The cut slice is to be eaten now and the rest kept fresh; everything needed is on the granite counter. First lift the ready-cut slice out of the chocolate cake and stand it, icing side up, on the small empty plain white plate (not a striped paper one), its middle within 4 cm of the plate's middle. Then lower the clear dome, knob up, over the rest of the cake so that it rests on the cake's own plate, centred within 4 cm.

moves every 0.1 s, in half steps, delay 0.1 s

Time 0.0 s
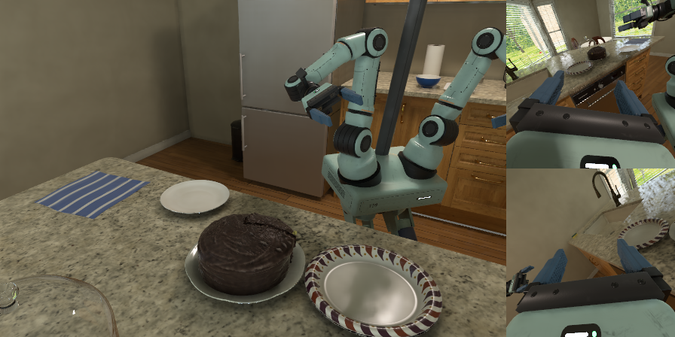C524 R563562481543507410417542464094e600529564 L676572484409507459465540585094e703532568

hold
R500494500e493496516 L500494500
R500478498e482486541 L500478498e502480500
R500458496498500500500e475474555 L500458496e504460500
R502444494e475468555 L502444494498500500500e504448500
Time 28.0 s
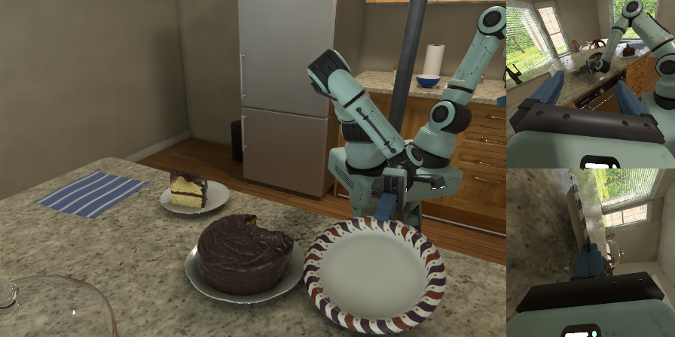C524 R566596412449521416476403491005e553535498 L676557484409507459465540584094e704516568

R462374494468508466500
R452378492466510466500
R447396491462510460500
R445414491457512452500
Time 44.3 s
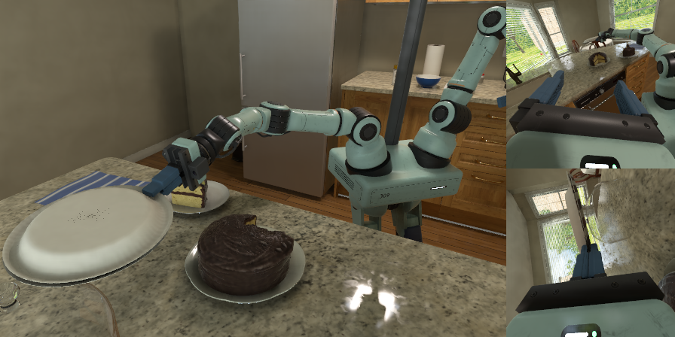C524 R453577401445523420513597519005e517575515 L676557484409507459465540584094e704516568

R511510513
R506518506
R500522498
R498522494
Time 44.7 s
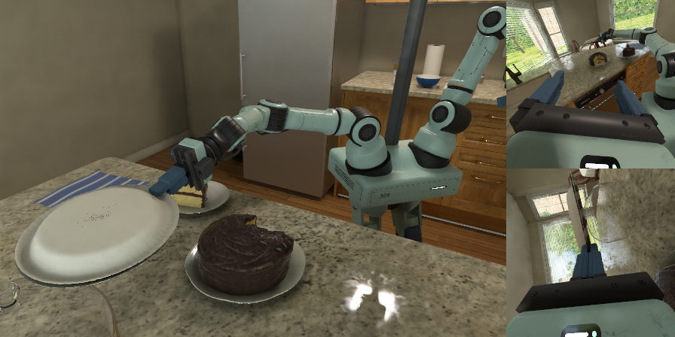C524 R454579403444523420514597519004e516576518 L676557484409507459465540584094e704516568

R498522494
R496520496
R496514498
R498506498
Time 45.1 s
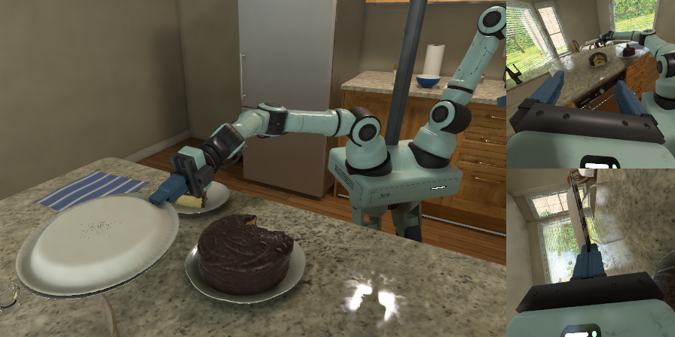C524 R454583402444523420514597519004e516578517 L676557484409507459465540584094e704516568

hold
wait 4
R498500502
hold
hold
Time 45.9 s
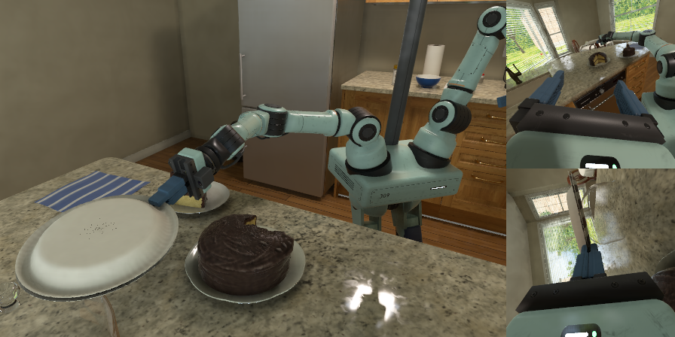C524 R454583402444523420513597519004e516578517 L676557484409507459465540584094e704516568

hold
R502502494
R503502490
R505502486
R507502486
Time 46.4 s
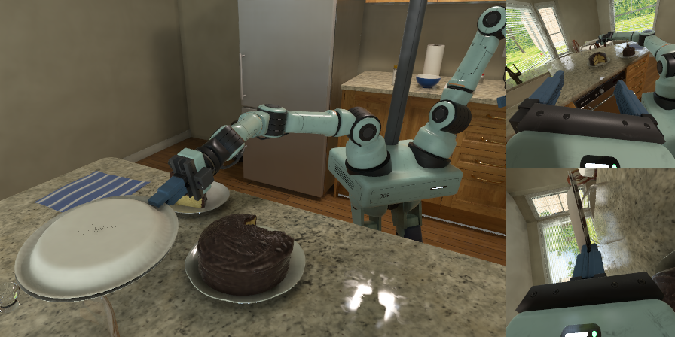C524 R454583401444523420513597519004e516578516 L676557484409507459465540584094e704516568

hold
R504500496500502500514
R500500500500502500512
R500500500500500500500
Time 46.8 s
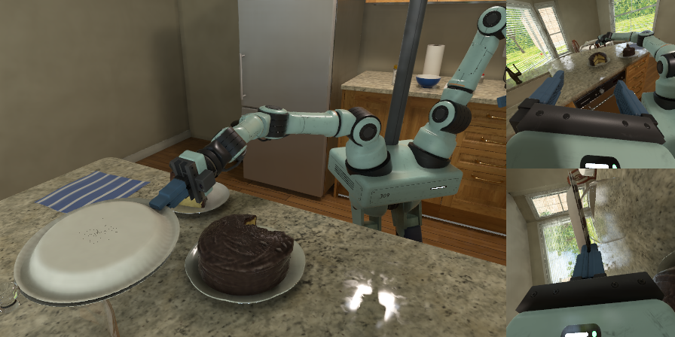C524 R455584399444523421513597519018e516579514 L676557484409507459465540584094e704516568

R500500500
hold
R498500496
R496502494
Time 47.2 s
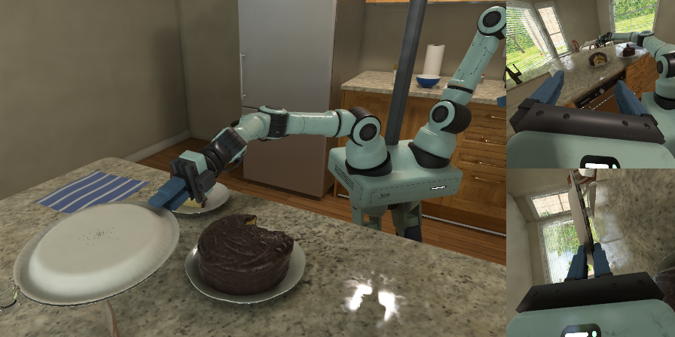C524 R455584399444523421513597519016e517579514 L676557484409507459465540584094e704516568

R493502490
R493504490
R493502488
R493504490
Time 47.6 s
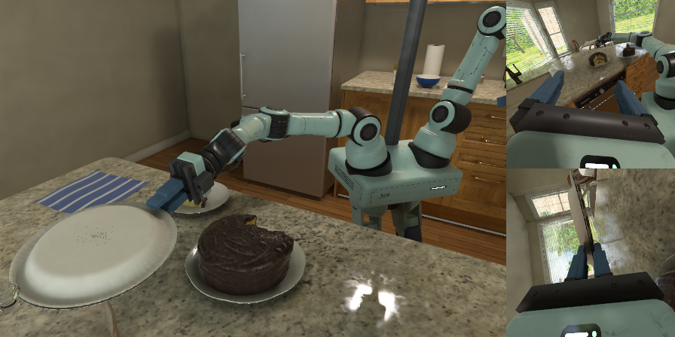C524 R454584397444523421513597519016e517579512 L676557484409507459465540584094e704516568

R493502490
R493502490
hold
R498502496
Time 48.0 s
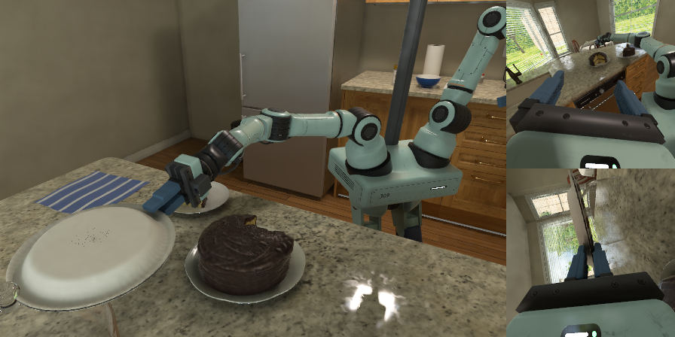C524 R452584396444523421513597519016e518580509 L676557484409507459465540584094e704516568

hold
hold
hold
R500498500500500500484
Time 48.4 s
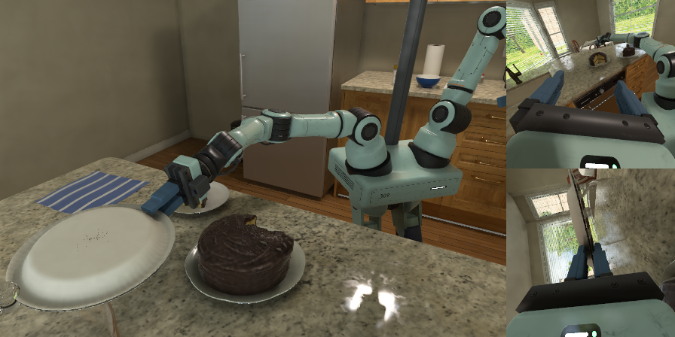C524 R452585395444523421513597519016e518580509 L676557484409507459465540584094e704516568

hold
R500500500
hold
hold
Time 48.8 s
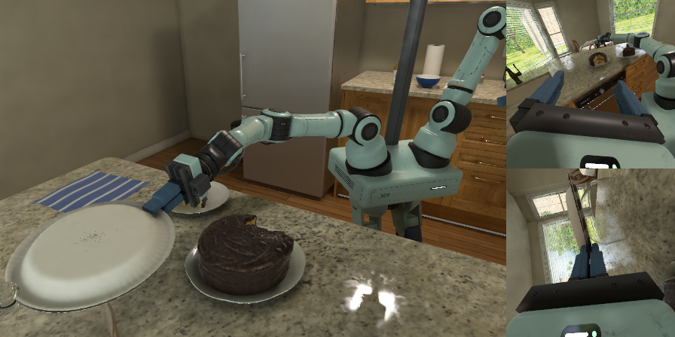C524 R452584396444522420513597518008e518580509 L676557484409507459465540584094e704516568

hold
hold
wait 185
R504502508
R511500517
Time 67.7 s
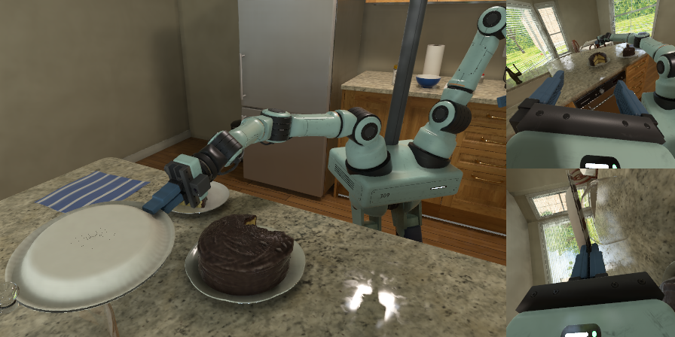C524 R452584396444522420513598518007e518580510 L676557484409507459465540584094e704516568

R515494523502502500500
R515484521498502504500
R511462513491504514500
R502442502485506525500
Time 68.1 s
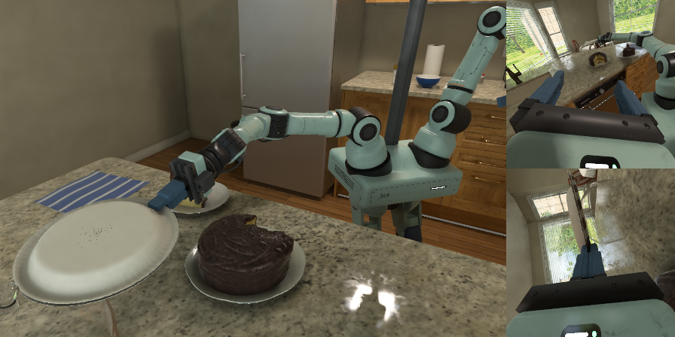C524 R455582399443521421512598518005e516579515 L676557484409507459465540584094e704516568

R491440488490508533500
R483452475498510536500
R474470461510512536500
R469484450516514535500
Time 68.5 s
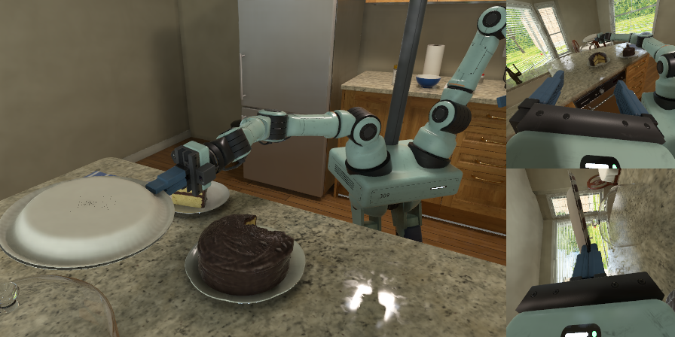C524 R453573397436506423493599513005e518581509 L676557484409507459465540584094e704516568

R471490447518514533500
R476496455518512529500
R485498473511508519500
R493498488
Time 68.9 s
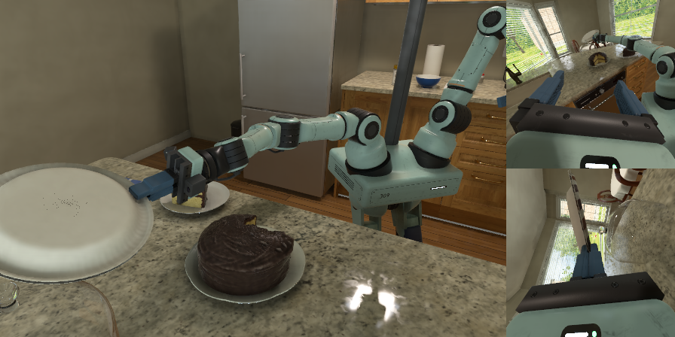C524 R448571388430501429475594525005e527581493 L676557484409507459465540584094e704516568

hold
hold
hold
R494510498504500500500
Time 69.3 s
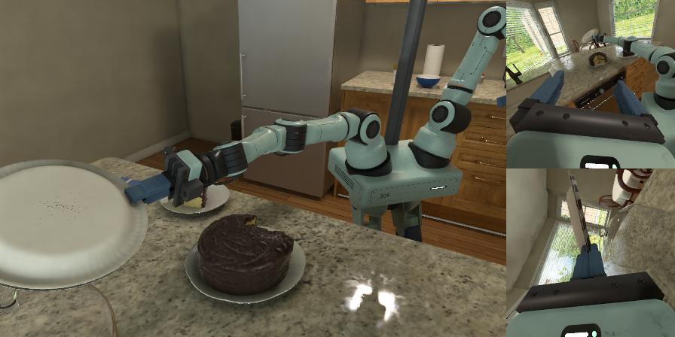C524 R447571388429500430474593526005e528582492 L676557484409507459465540584094e704516568

R490520497506502498500
R486528497508502498500
R486530497508502498500
R488528499508500498500
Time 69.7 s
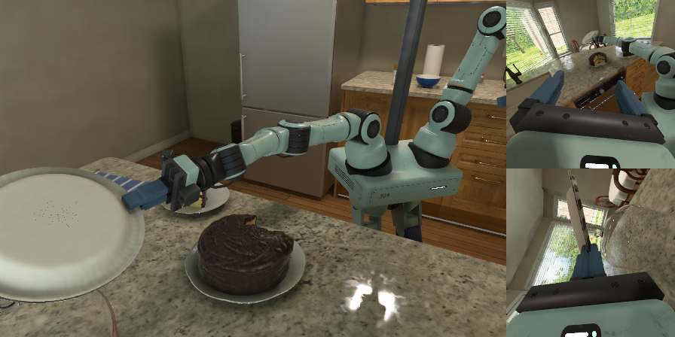C524 R445576387428504430475592531005e531582488 L676557484409507459465540584094e704516568

R490526501508500496500
R494526500508500496500
R498524500508500494500
R500526500508502494500
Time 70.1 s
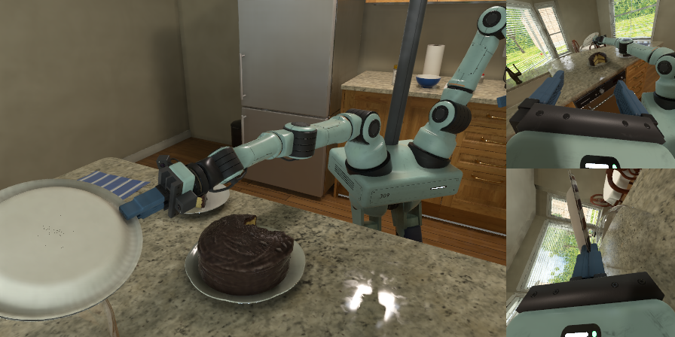C524 R444580387429509430477591535005e534583485 L676557484409507459465540584094e704516568

R500526502508502492500
R498520504
hold
hold
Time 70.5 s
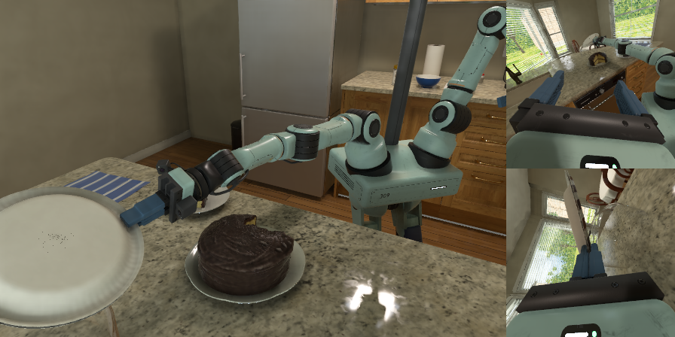C524 R444583387429512431479591536005e535584483 L676557484409507459465540584094e704516568

hold
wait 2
R500502506
R502502508506502496500
hold
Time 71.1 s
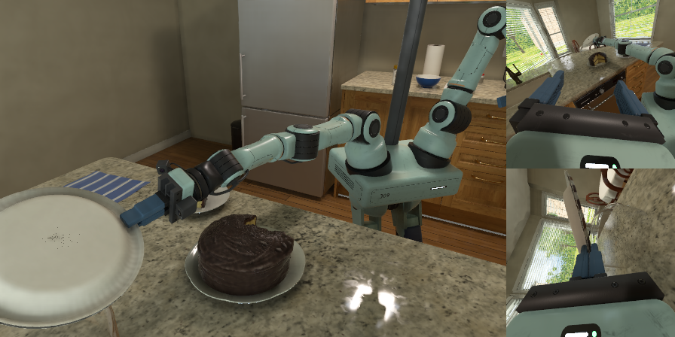C524 R444583387429512431480591536005e533584485 L676557484409507459465540584094e704516568

R503500510
hold
R501500510
R500500508504502496500
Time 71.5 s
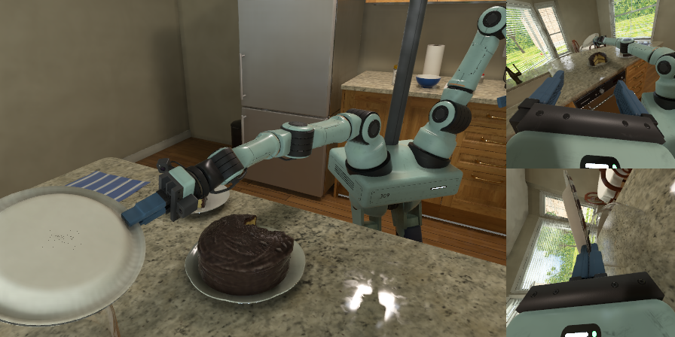C524 R444583388429513431480591537006e531583488 L676557484409507459465540584094e704516568

hold
R500500506
hold
hold
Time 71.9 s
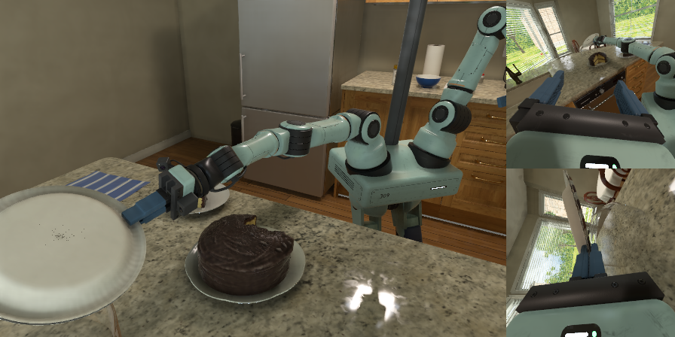C524 R444583388430514430481591538006e530583489 L676557484409507459465540584094e704516568

hold
R500498506504502498500
R500496508506502496500
R502492508
R503492510508502494500
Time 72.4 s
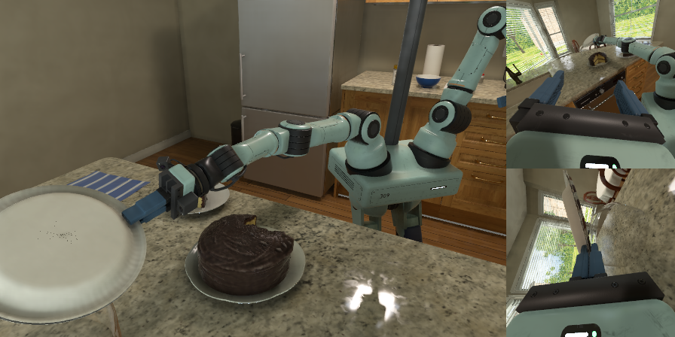C524 R445582388430515431482590538006e530582489 L676557484409507459465540584094e704516568

R503492510
R503492510508502494500
R501490512508504492500
R503488512508504492500
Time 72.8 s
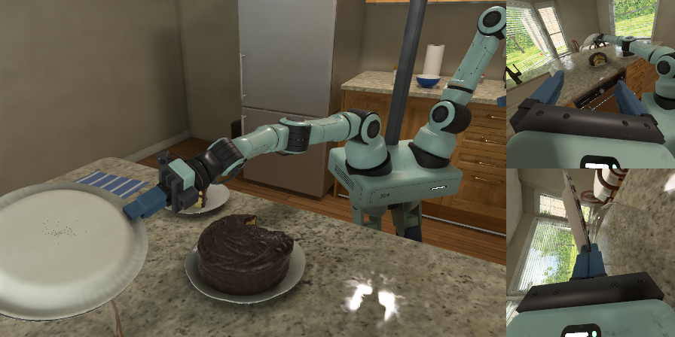C524 R445580389430519431484590541006e530580490 L676557484409507459465540584094e704516568

R503488512506504492500
R501488514506504492500
R501490516505502490500
R501488516505502488500
